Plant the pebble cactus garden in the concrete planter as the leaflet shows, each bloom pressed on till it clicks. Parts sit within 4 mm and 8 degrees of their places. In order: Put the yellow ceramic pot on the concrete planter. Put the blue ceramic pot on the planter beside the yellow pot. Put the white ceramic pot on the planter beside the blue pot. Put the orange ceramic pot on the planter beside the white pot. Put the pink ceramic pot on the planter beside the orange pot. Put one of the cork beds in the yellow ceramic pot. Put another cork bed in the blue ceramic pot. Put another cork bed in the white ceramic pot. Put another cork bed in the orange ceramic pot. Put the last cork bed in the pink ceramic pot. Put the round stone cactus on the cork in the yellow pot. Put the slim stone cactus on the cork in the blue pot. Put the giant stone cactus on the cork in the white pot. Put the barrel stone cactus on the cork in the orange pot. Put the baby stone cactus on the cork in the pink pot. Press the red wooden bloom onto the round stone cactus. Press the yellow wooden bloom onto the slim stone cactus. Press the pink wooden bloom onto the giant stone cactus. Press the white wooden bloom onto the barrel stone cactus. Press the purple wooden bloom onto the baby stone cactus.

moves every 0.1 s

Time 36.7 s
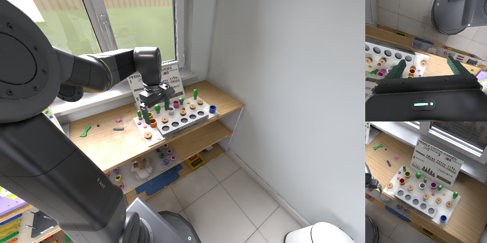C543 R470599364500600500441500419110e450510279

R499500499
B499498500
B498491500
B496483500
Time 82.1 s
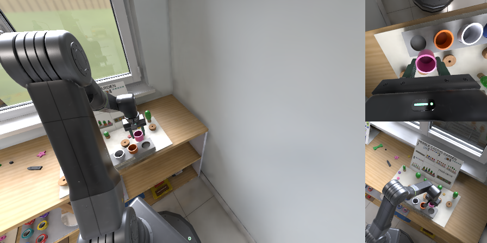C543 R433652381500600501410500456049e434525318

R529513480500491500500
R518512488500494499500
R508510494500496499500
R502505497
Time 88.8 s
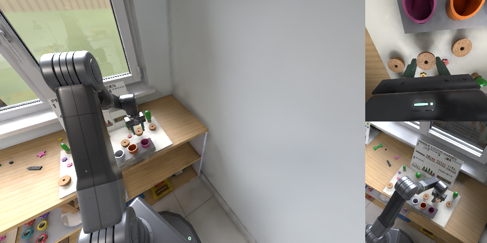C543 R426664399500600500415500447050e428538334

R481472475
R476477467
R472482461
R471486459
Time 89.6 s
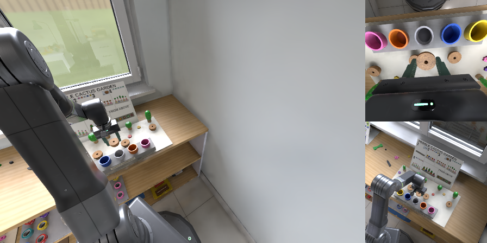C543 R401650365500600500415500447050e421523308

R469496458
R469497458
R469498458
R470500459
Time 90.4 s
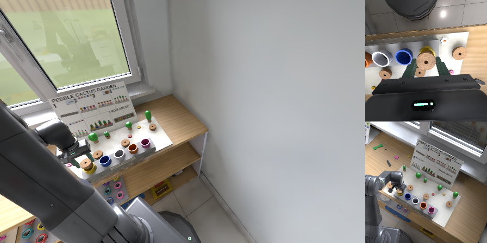C543 R379652337500600500415500447050e413520292

R498505497
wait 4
R501500500
hold
hold
hold
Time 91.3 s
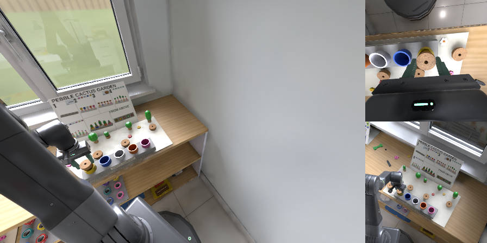C543 R379653336500600500415500447050e411520292

R501501500
R501502500
R501504500
R501505499
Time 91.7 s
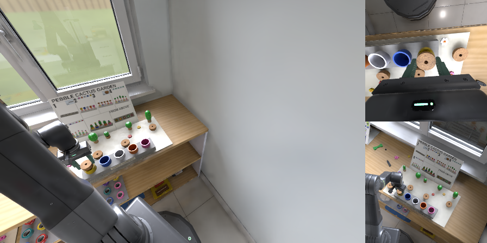C543 R379654336500600500415500447050e411521293

R500505499
R500505499
R501505500
R501505500
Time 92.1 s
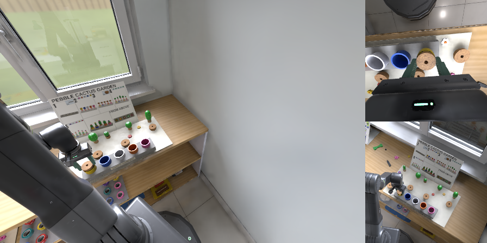C543 R379657336500600500415500447050e409522294

R501505500
R500503499
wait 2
R501500499500500500514
R501500499500500500510
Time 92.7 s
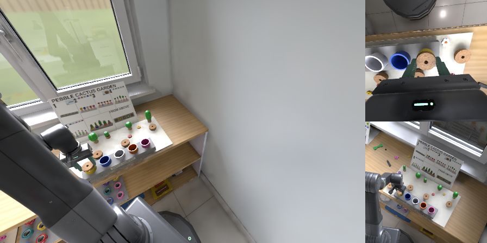C543 R379658336500600500415500447050e408522295

hold
hold
hold
hold
R500499500
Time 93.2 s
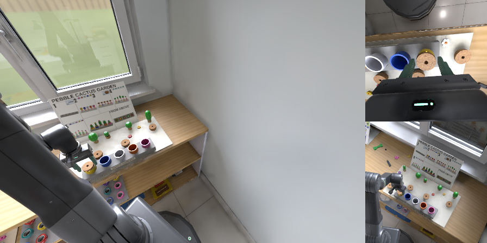C543 R379659336500600500415500447060e408522295

R500493500
R500485499
R495483497
R488484494
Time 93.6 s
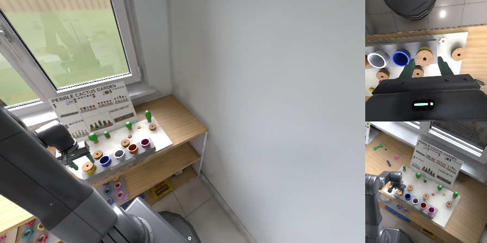C543 R377653336500600500415500447060e411520292

R474490488
R461497482500500500507
R455505479
R456511479
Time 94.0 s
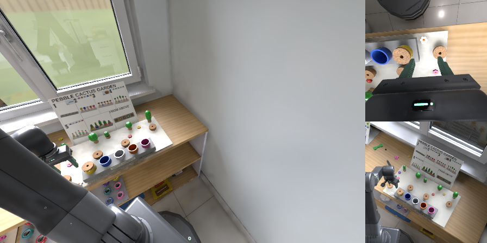C543 R360653328501600500415501447060e405522288

R466519484
R477526489
R488524494
R496516498
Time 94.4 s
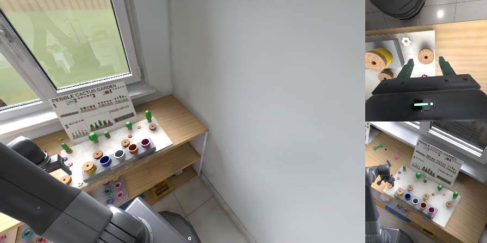C543 R352662324501600500415501447067e393529288

R500508500
hold
hold
hold
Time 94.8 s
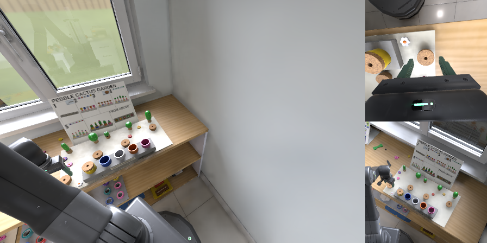C543 R351664324500600500415500447067e391530289

R501506499
R501513499
R501513500
R501509500
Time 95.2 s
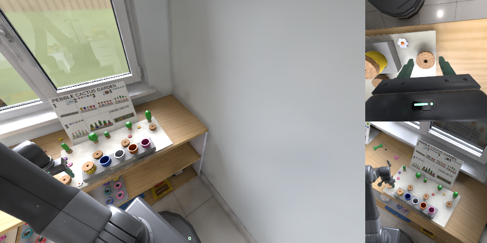C543 R351669324500600500415500447067e389532290

hold
R501501500
R501500500500500501476
hold
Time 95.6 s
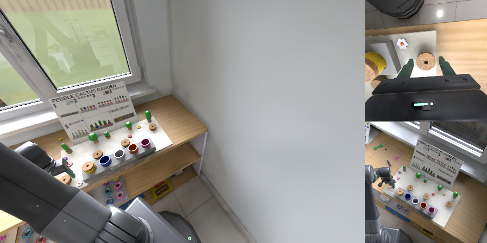C543 R351670324500600500415500447067e388533291

hold
hold
hold
hold
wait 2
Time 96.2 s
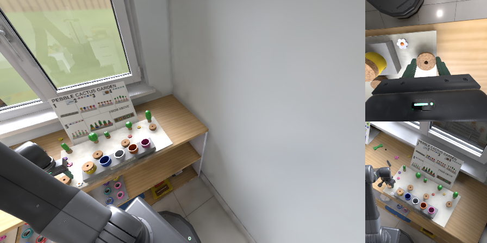C543 R351670324499600500415500447050e388533291

R501491500500500500490
R502482500
R507471502
R513464506
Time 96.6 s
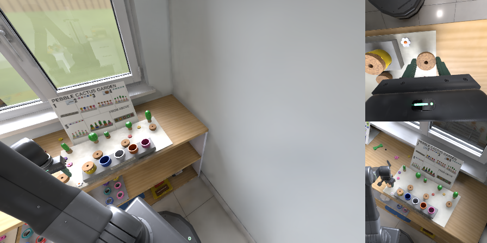C543 R352665324500600500415500447050e393529289

R521464510
R528469514
R536475518
R542480521
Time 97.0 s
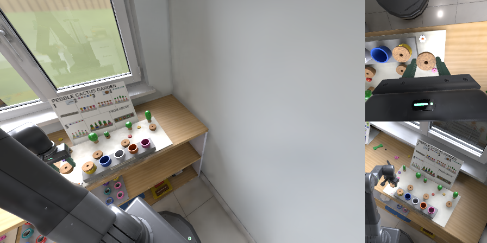C543 R364649331499600500415499447050e408521288

R545486523
R546491523
R545497522
R542504521
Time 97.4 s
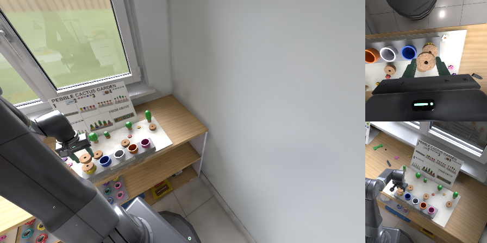C543 R384645341499600500415499447050e419517290

R534512517
R524519512501500499500
R512518506
R504513501
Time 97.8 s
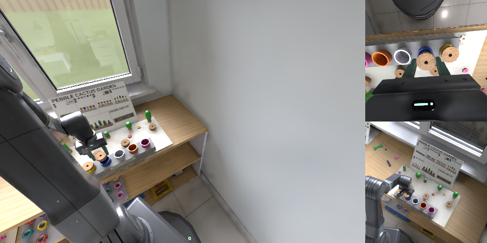C543 R394651346500600500415500447050e419519296

R501506500
hold
hold
hold
R500501499
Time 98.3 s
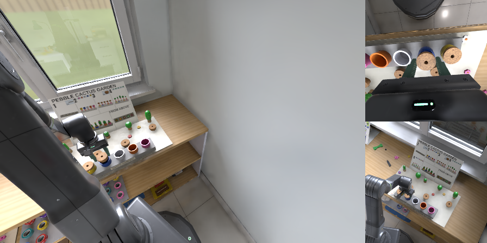C543 R395653346500600500415500447050e418519297

R500503499
R500504499
R500505499
R501505499
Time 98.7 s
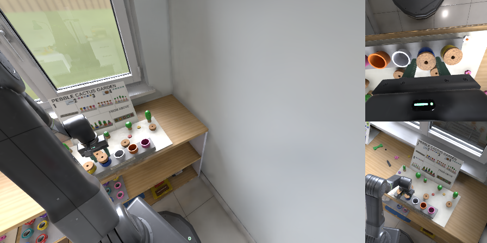C543 R394655346500600500415500447050e417520298

R501505500
R501505500
R500505499
R500505499
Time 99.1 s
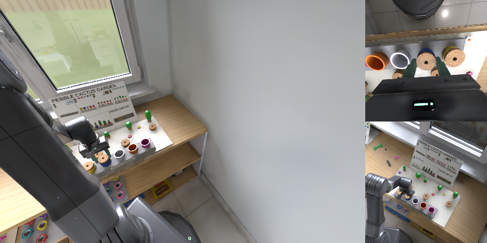C543 R395658346500600500415500447050e415521300

R500503499
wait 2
R501500499500500500514
R501500499500500500510
hold
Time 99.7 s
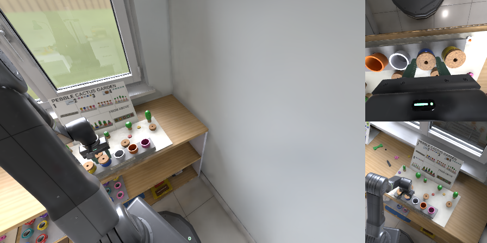C543 R395658346500600500415500447050e415522301

hold
hold
R500499500
R500497500
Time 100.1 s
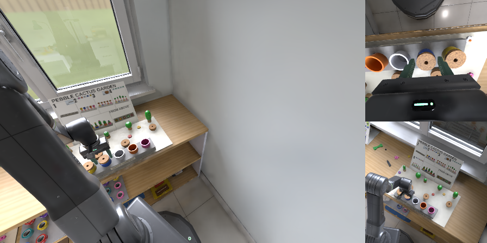C543 R395659346500600500415500447060e415522301

R500491500
R499485501
R494483504
R486486510
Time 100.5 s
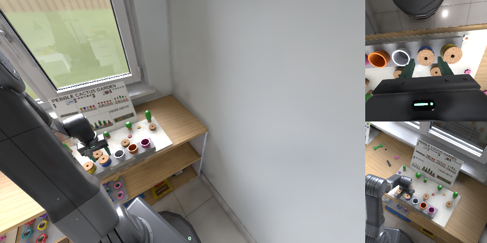C543 R393653347500600500415500447060e417520298

R474492518
R467501524500500500506
R467510524
R473517520
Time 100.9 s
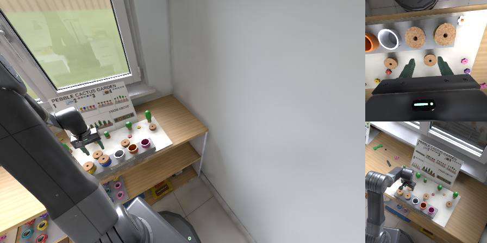C543 R381653357500600500415500447060e410525304

R482523513
R490524507
R496518502
R500510500
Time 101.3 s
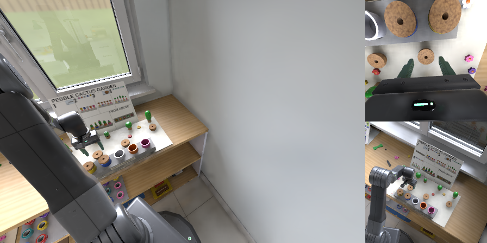C543 R375663361500600500415500447066e403532310

R501504499
hold
hold
R500506499
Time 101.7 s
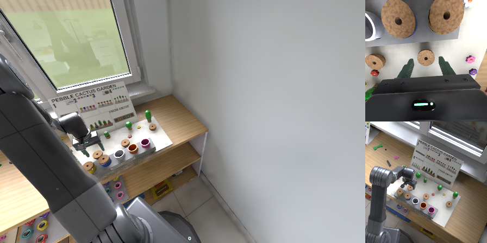C543 R375664361500600500415500447066e402532311

R500513500
R500513500
R501509499
R501504499
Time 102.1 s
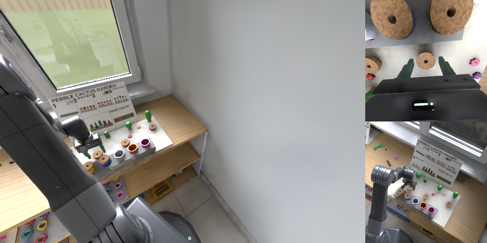C543 R375669361500600500415500447066e400535313

hold
hold
R501499499500500500476
hold
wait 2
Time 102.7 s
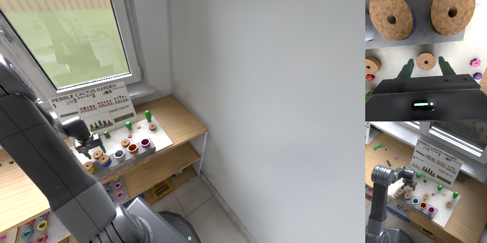C543 R375670361500600500415500447055e400535313

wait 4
R500500499500500500490
hold
hold
R500492500
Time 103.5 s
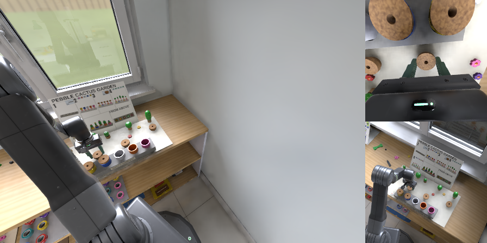C543 R375670361500600500415500447049e400535313

R501483499
R506471499
R512463498
R519463496
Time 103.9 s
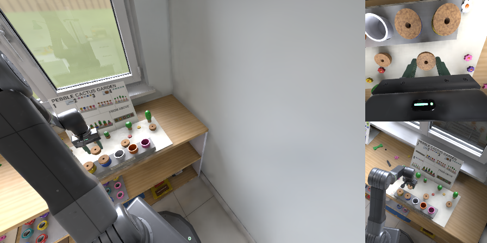C543 R379656360500600500415500447049e406529308

R527468495
R537476495
R543483494
R547491493
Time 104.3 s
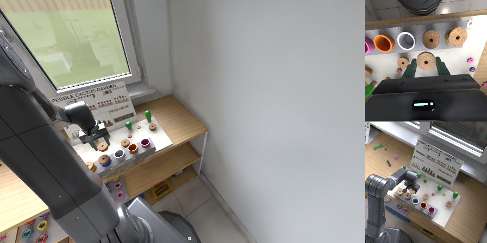C543 R395647358499600500415500447049e419521301

R546498493
R538507494
R527514496
R515515498
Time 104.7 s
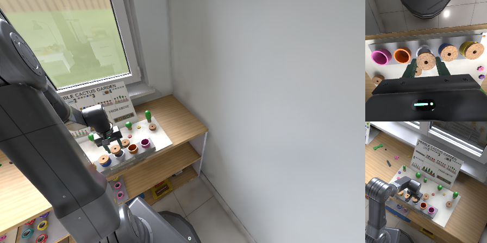C543 R410651356500600500415500447049e425519301

R506511499
R501506498
hold
hold
hold
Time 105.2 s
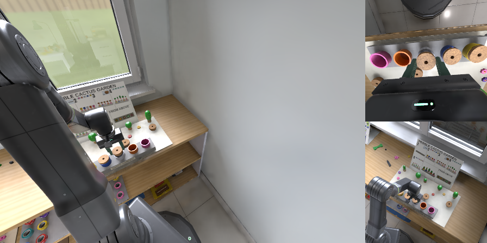C543 R410653356500600500415500447049e424520303

R500500500
R500502500
R500504499
R501505499
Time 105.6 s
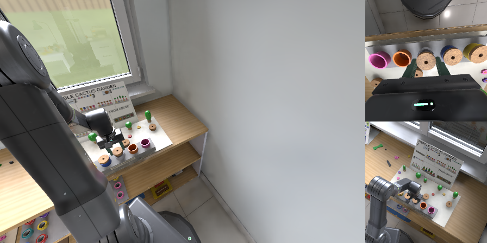C543 R410655356500600500415500447049e424520304

R501505499
R500505499
R500505499
R500505500
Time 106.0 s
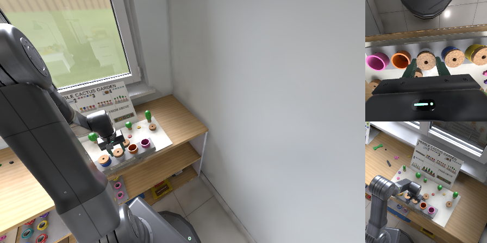C543 R410657356500600500415500447049e423521306

R500505500
R500503499
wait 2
R500500499500500500514
R500500499500500500511
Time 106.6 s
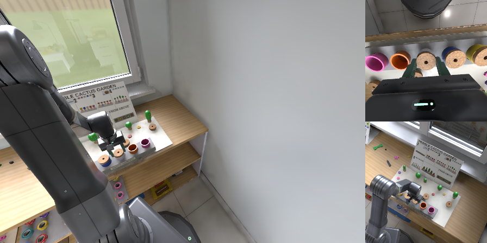C543 R410658356500600500415500447049e422522307

hold
hold
hold
hold
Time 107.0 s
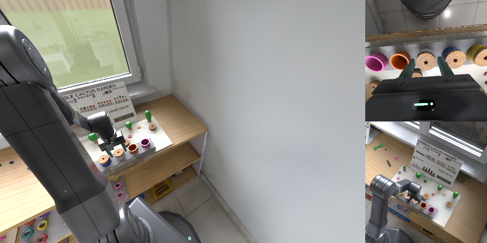C543 R410658356500600500415500447060e422522307

R501497499
R500491499
R500486502
R499485507
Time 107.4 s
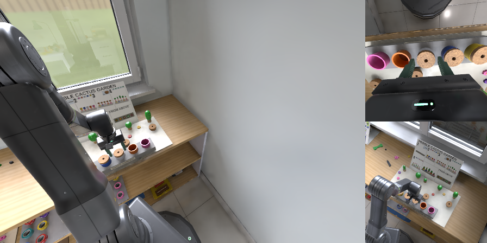C543 R410655356500600500415500447060e424521305

R499489516
R498495529
R497503540
R496510543
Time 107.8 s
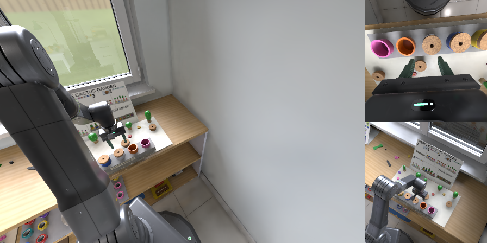C543 R410652366500600500415500447060e423523311

R497516538500500500506
R497520527
R499521516
R500516506
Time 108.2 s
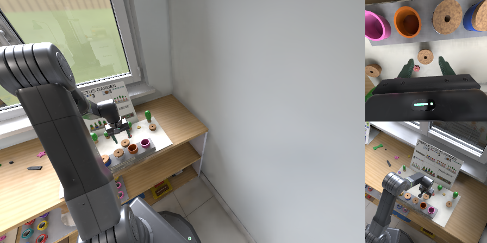C543 R408660380500600499415500447065e420532323

R500509501
R500503499
hold
hold
hold
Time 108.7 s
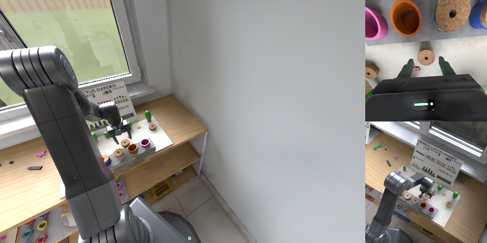C543 R408664382500600500415500447066e419533324

hold
R500499498
hold
R500499498
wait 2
R500506499
R500513499
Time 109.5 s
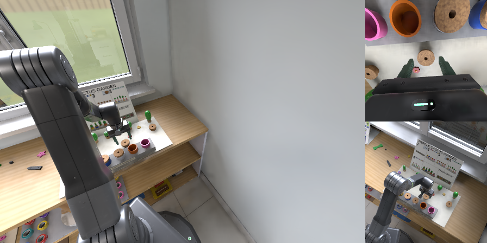C543 R408665381500600500415500447066e418534325

R500513499
R500508499
R500504499
hold
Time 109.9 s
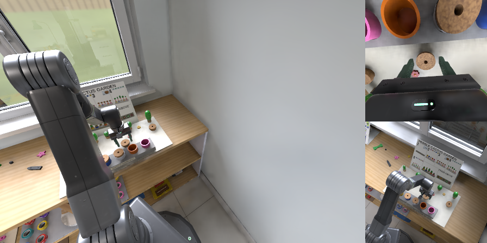C543 R408670381500600500415500447066e417536327

hold
R501499499501500500476
hold
hold
